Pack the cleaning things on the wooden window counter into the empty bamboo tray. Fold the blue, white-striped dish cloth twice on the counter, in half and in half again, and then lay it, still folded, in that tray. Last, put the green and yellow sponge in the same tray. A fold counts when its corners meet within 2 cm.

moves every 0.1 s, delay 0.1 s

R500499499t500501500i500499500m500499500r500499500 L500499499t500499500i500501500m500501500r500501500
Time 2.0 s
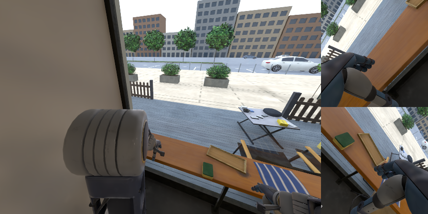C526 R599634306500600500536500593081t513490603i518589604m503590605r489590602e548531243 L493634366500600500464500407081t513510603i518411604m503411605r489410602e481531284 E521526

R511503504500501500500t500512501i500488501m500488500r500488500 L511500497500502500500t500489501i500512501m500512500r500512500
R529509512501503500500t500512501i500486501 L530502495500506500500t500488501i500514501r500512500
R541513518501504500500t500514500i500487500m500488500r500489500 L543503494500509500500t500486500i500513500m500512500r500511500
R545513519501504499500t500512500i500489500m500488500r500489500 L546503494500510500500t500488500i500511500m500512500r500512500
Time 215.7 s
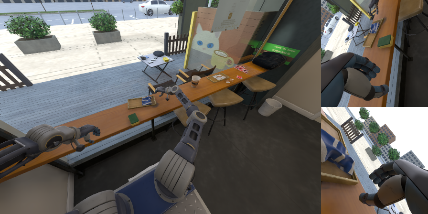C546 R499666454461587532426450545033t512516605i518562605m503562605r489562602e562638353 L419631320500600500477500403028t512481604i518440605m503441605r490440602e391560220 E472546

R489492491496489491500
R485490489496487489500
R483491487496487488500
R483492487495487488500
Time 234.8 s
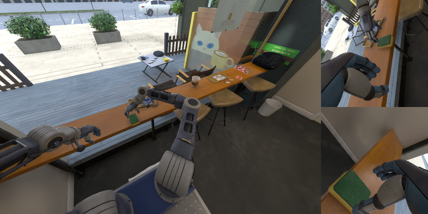C545 R447659384492599507413496451075t512496605i518583605m503583605r490584602e545619362 L414633319500600500478500403028t512481604i518440605m503441605r490440602e387561220 E472546

hold
R500501499t500497500i500503500m500502500r500503500
R497512499
R493525498500499500500m500502500
R495531498e494521501
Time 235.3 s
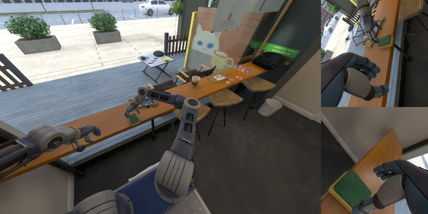C545 R446663384492599507413496451080t512493604i518586605m503585605r490586602e544621362 L414633319500600500478500403028t512481604i518440605m503441605r490440602e387561220 E472546

R498530499
R500526499
R500519499
R500510499
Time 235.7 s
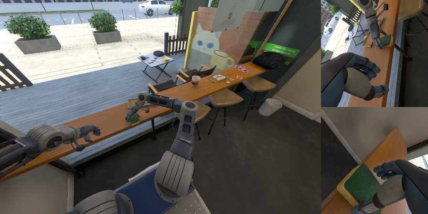C546 R450672384492599507413496452080t512493604i518586605m503586605r490586602e548625361 L419631320500600500477500403028t512481604i518440605m503441605r490440602e391560220 E472546

R500502499
hold
hold
Rt500506500i500493500m500494500r500495500
Rt500513500i500487500m500488500r500489500
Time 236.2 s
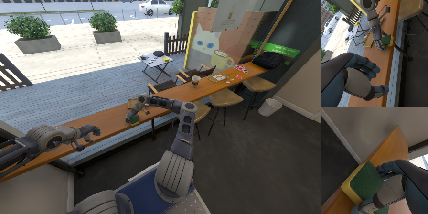C546 R450675384492599507413496452080t512493604i518585605m503585605r490586602e548627361 L419631320500600500477500403028t512481604i518440605m503441605r490440602e391560220 E472546

Rt500512500i500488500m500488500r500489500
Rt500502500i500501500m500499500
Rt500507500i500496500m500498500r500492500
Rt501512500i500492500m500496500
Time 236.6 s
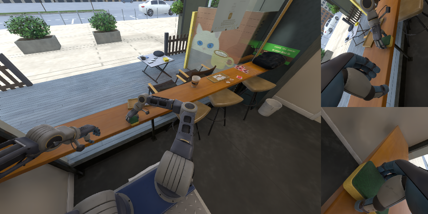C546 R450675384492599507413496452061t513502605i518576606m503576605r490574602e548627361 L419631320500600500477500403028t512481604i518440605m503441605r490440602e391560220 E472546

Rt500513500
Rm500496500r500496500
Rt500510500i500494500m500496500r500495500
Rt500509499
Rt500509499i500494499m500496499r500495499
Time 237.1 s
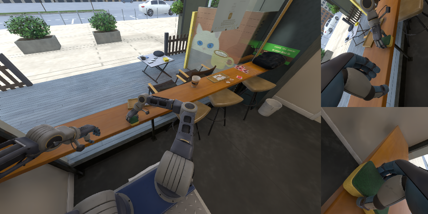C546 R450675384492599507413496452050t513509605i518571605m503571605r490570603e548627361 L419631320500600500477500403028t512481604i518440605m503441605r490440602e391560220 E472546

Rt500506499r500495499
Ri500496500m500497500r500494500
Rt499504500
Rt499503500i500498500m500499500
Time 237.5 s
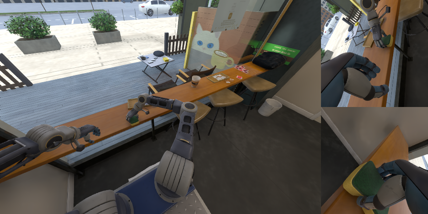C546 R450675384492599507413496452046t513509604i517568605m503569605r489567602e548627361 L419631320500600500477500403028t512481604i518440605m503441605r490440602e391560220 E472546

hold
R501497499t499503500
R501486500i500499500
R500472501e499487502
